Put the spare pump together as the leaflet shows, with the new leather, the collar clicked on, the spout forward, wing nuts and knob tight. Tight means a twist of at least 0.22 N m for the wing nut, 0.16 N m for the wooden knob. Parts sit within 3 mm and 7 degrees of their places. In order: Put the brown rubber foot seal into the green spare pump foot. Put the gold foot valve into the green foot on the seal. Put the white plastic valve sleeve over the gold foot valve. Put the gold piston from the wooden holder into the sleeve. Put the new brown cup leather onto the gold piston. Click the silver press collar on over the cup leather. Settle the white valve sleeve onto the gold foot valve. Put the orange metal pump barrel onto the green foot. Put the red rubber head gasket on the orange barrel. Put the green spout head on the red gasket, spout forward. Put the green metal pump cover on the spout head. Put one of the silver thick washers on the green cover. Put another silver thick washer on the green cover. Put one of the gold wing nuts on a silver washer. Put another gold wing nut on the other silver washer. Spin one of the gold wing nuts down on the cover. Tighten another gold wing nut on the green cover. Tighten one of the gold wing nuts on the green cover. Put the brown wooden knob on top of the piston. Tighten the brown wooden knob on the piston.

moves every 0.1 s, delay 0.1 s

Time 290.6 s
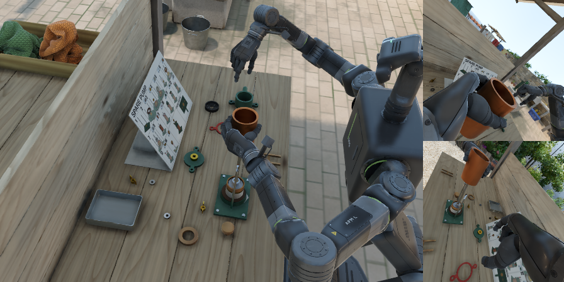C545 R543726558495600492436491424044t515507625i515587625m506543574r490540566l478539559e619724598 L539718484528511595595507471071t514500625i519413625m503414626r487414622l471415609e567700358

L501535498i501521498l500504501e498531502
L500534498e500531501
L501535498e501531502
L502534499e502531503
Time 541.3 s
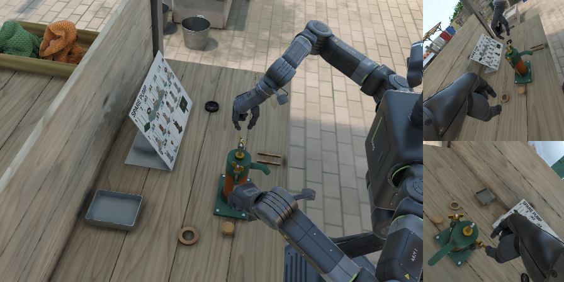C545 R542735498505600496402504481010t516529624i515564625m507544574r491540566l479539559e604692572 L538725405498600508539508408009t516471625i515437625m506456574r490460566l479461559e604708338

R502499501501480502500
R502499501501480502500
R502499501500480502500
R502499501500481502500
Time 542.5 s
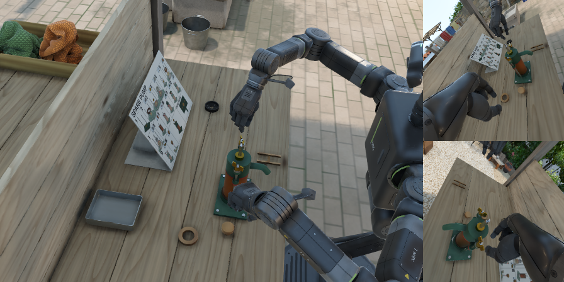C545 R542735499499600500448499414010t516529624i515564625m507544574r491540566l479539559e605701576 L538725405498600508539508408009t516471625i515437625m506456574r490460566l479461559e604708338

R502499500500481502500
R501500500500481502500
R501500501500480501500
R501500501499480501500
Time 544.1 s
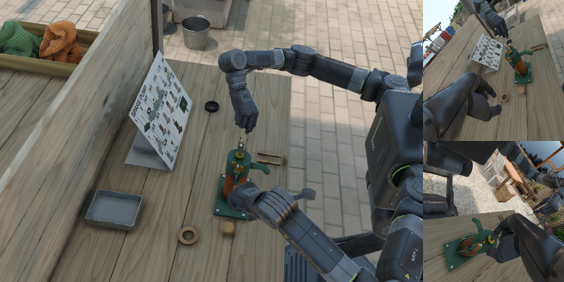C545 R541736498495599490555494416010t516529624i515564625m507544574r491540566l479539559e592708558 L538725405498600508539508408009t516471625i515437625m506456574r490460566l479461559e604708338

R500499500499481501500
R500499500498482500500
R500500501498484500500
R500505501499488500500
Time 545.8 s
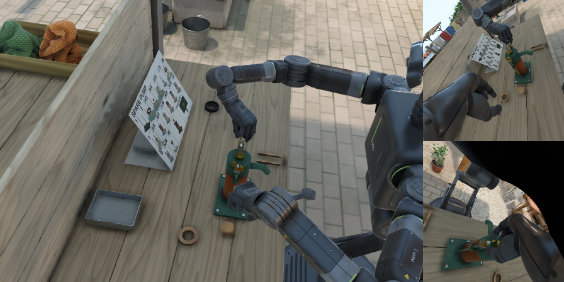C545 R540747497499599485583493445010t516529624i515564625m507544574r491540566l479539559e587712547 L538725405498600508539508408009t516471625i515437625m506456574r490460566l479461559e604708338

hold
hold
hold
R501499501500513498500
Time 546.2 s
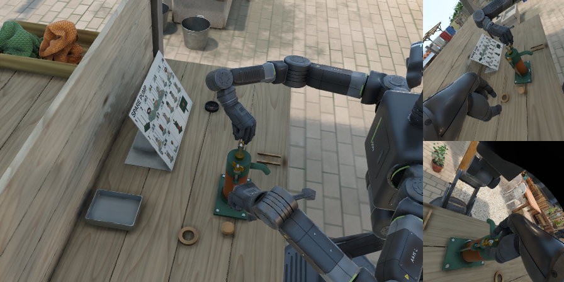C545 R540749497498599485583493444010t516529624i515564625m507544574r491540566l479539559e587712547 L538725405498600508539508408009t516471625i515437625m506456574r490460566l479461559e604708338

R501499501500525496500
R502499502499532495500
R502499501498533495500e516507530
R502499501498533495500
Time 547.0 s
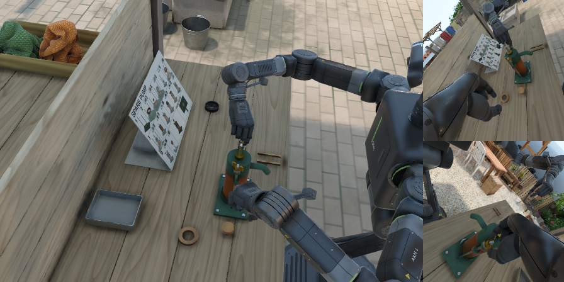C545 R541749498499599485529486405013t509527624i517565626m507544574r491540566l479539559e597716565 L538725405498600508539508408009t516471625i515437625m506456574r490460566l479461559e604708338

Rt510504500
Rt511505500
R499499501500505500500t512506499
R499499501500512498500t512506499i497500499
R499499501500519498500t514507499
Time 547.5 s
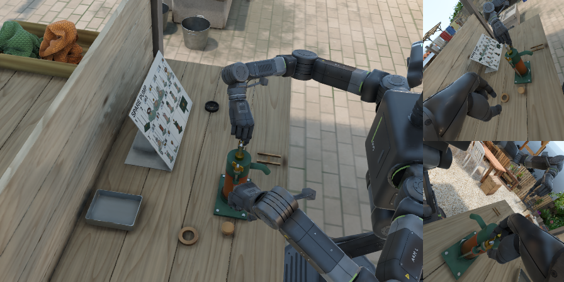C545 R541749497499599485527485405012t509527625i517564626m507544574r491540566l479539559e597717565 L538725405498600508539508408009t516471625i515437625m506456574r490460566l479461559e604708338

R498499501499521498500t516507499e512497516
R498498501499518499500t519508499
Rt521508499
R498498500500505500500t523509498
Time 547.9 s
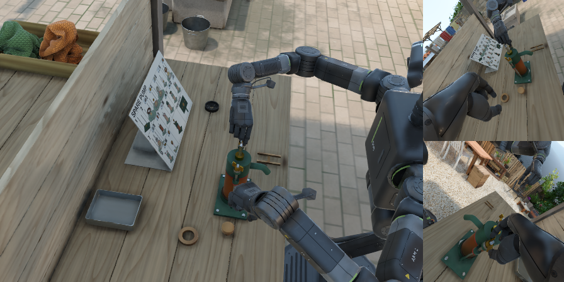C545 R542749497500599484503484401013t506527624i517565625m507544574r491540566l479539559e601716571 L538725405498600508539508408009t516471625i515437625m506456574r490460566l479461559e604708338

Rt524509498i496499499
Rt524510498i495499500
R498498501500504501500t525510498
R498498501500512500500t527511497
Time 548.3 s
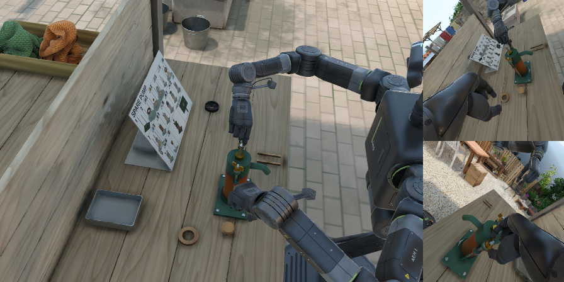C545 R542749497500599484503484401012t508527624i517565625m507544574r491540566l479539559e601716571 L538725405498600508539508408009t516471625i515437625m506456574r490460566l479461559e604708338

R499499501500518499500i495499499
R499499501499515499500t527512496
Rt527513496i494498499
R499499501500505500500t528514496i494498499
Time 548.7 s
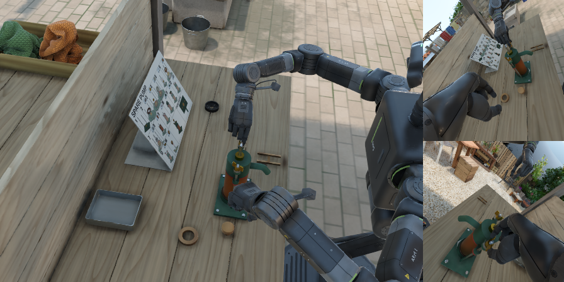C545 R542749497499599484489484402012t509527624i516565626m507544574r491540566l479539559e603716574 L538725405498600508539508408009t516471625i515437625m506456574r490460566l479461559e604708338

Rt528514495
hold
Rt528515495
Rt528516494i495498498
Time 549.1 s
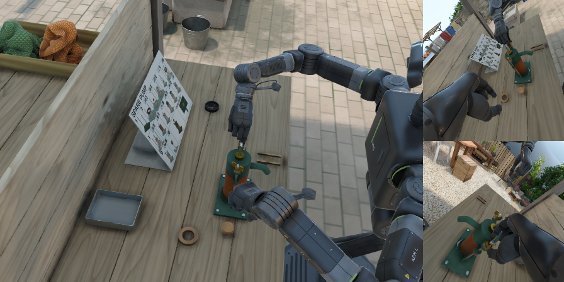C545 R542749497500599484487484402012t509527624i515564626m507544574r491540566l479539559e603716574 L538725405498600508539508408009t516471625i515437625m506456574r490460566l479461559e604708338

R498499502500508500500t528517494
R498499502500515499500
R499498501500521498500t527517494
R499498501499523498500t527517494
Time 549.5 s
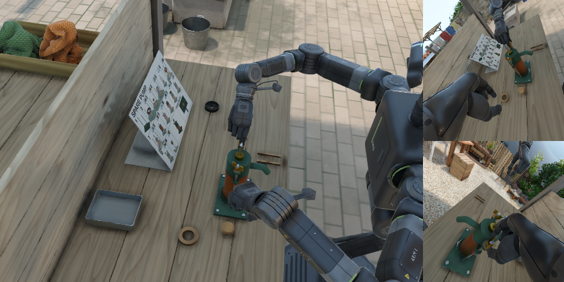C545 R542749497500599484481485403012t510528624i515565625m507544574r491540566l479539559e604716575 L538725405498600508539508408009t516471625i515437625m506456574r490460566l479461559e604708338

R498498502499520498500t528518494
R498498502
Rt528519494i495496499
hold
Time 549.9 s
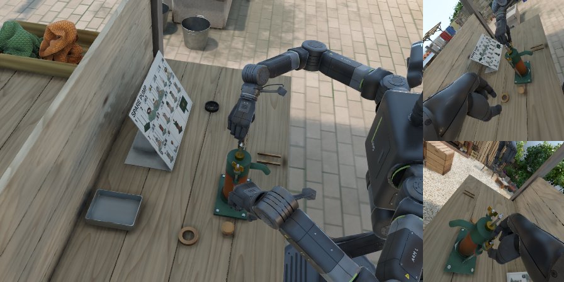C545 R542749497500599484462485409012t509528624i515565625m507544574r491540566l479539559e607714578 L538725405498600508539508408009t516471625i515437625m506456574r490460566l479461559e604708338

hold
R498498502500512499500t528520494
R498498502500520498500t529520493e507488507
R498498502500524498500t529521493i496496499
R498498503500523498500t529521493i496495499
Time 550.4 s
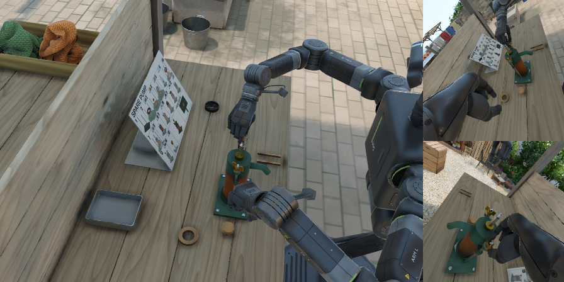C545 R542749497500599483453485413012t508528624i515565626m507544574r491540566l479539559e608713579 L538725405498600508539508408009t516471625i515437625m506456574r490460566l479461559e604708338

R497498503500517498500
R497499503t530522492i495495498
R497499503501506500500t530522492
hold
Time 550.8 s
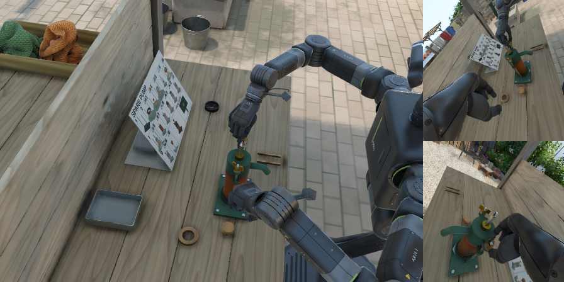C545 R542749497499598483438486423011t506528624i516565626m507544574r491540566l479539559e610711580 L538725405498600508539508408009t516471625i515437625m506456574r490460566l479461559e604708338

Rt531523492
R497499504501510499500t531523491
R497499504501518498500i495495498
R497499504501520498500t530524491
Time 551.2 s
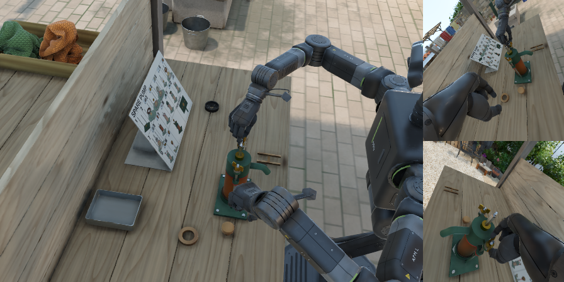C545 R542749497499598483432487428011t506529624i516565626m507544574r491540566l479539559e610710580 L538725405498600508539508408009t516471625i515437625m506456574r490460566l479461559e604708338

R497499504501514499500t530524490i494494497
Rt532524490
hold
Ri494494498
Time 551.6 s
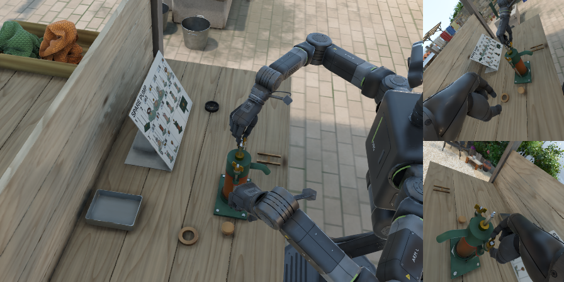C545 R542749496498598482427487433009t505530623i516565625m507544574r491540566l479539559e610709581 L538725405498600508539508408009t516471625i515437625m506456574r490460566l479461559e604708338

R497498505501507499500
R497499504501515498500
R497499504501521497500i494493498e497488497
R497499504501518497500
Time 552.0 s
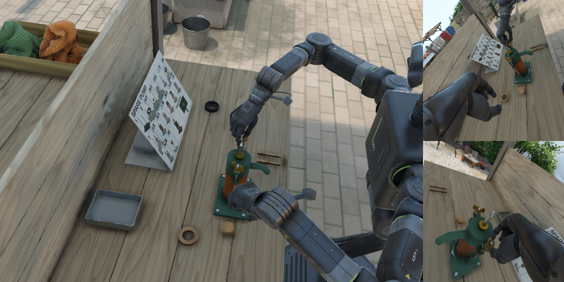C545 R542749496498598482422487439009t505530623i516565625m507544574r491540566l479539559e610709581 L538725405498600508539508408009t516471625i515437625m506456574r490460566l479461559e604708338

hold
hold
Rt534524491i494494497
hold
R498499505503499500500
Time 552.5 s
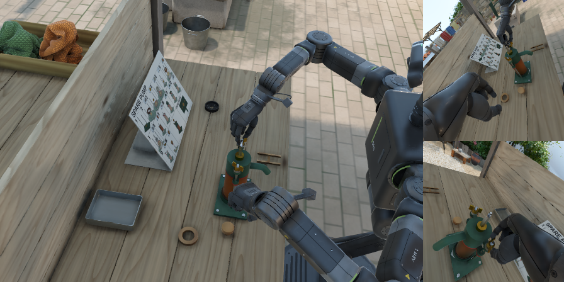C545 R542749496498598481418488445009t504530623i516564625m507544574r491540566l479539559e610707581 L538725405498600508539508408009t516471625i515437625m506456574r490460566l479461559e604708338

R498499505503486503500t534523492
R498499505503475504500
R499499504502469505500i494494498
R499495502502475504500t527521491
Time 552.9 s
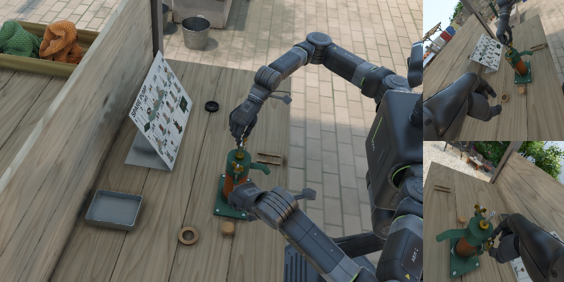C545 R542749497499598483432486428008t510531624i515565625m507544574r491540566l479539559e610709581 L538725405498600508538508408009t516471625i515437625m506456574r490460566l479461559e604708338

R500488501501488502500t524520491
R501479499t521519491
R502469499t519518492i495492497
R502463499t518518492i495491497
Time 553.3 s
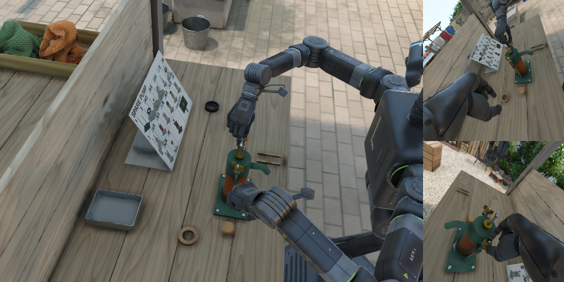C545 R541748498500599484452486413008t518532624i515567626m507544574r491540566l479539559e608711579 L538726406498600508538508408009t516471625i515437625m506456574r490460566l479461559e604708338

R504473500501501500500t499499501i497499500
R501482501t483484507i499503501e499489499
R499492502t481483507i499504501
Rt487488503
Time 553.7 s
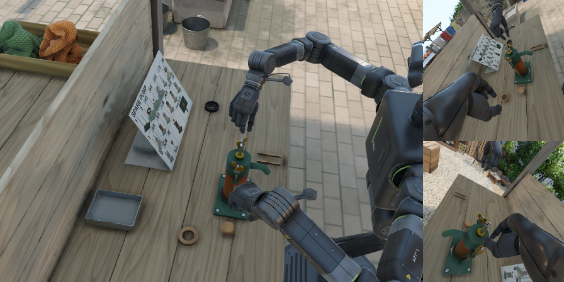C545 R542735497499599484451486414001t524537623i515562625m507544574r491540566l479539559e608705578 L538725405498600508539508408009t516471625i515437625m506456574r490460566l479461559e604708338

hold
Ri500501500
hold
hold
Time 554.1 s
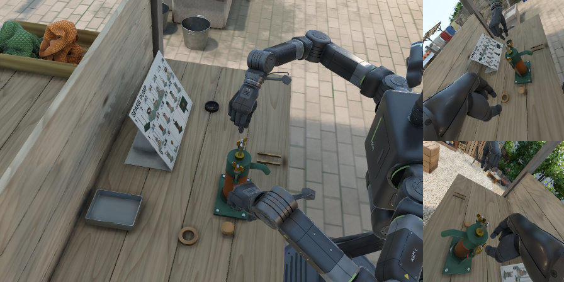C545 R541735498499599484451486414010t515529624i515564626m507544574r491540566l479539559e608705578 L538725405498600508538508408009t516471625i515437625m506456574r490460566l479461559e604708338

R506497511500501500500 L501503504500496500500t500505499i500494500
R510495523501503500500 L500509509499492500500t500511499i500489500
R514493537501504501500 L500518516499487499500t500515500i500484500
R516493544502504501500 L499524521499484499500t500517500i500483500
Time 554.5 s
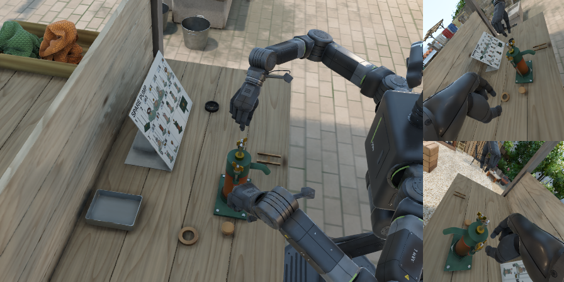C545 R543735502499599485449486415010t515529624i515564626m507544574r491540566l479539559e611705581 L538727407498600508543508410017t515475624i515431625m506456574r490460566l479461559e605708337

R518493549502504500500e535498523 L498531525498481499500t500515500i500486500
R519492551502504500500e536497521 L497536528498480500500
R519491552502504500500e537498519 L497539530499480500500
R518491550502504500500e535500516 L498540530499481499500
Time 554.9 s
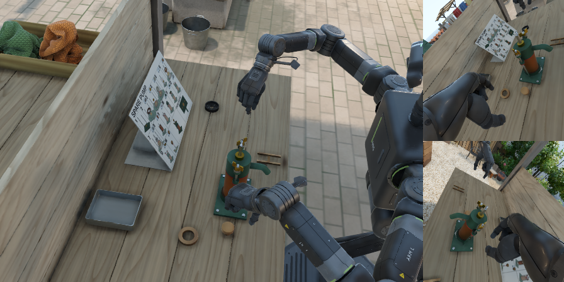C545 R549732521497599487444488418010t515529624i515564626m507544574r491540566l479539559e624704590 L536740416498600504565505424044t515494624i515413625m506456574r490460566l479461559e602711339

R518491549501504500500e533499513 L498541531499480499500
R518491549502504500500 L499543532499480499500
R518490546502504500500 L498542531499480500500
R517491541502504500500 L497543530499480499500
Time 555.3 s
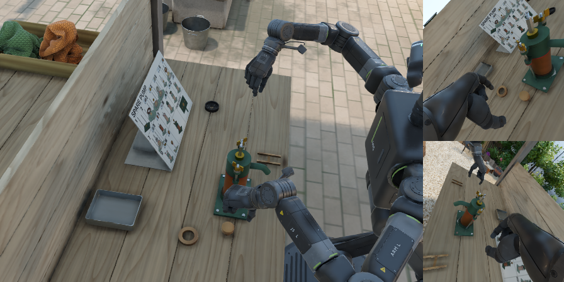C545 R556729541495599489440489421010t515529624i515564626m507544574r491540566l479539559e639704596 L535757429499600503583503444046t516495624i515412625m506456574r490460566l479461559e594716345

R513493533502504500500 L496543529500480499500e475524532
R509495525502503500500 L495543527500480499500e477524534
R505497514501502499500 L496541521499481499500e482523531
L499538514499484499500
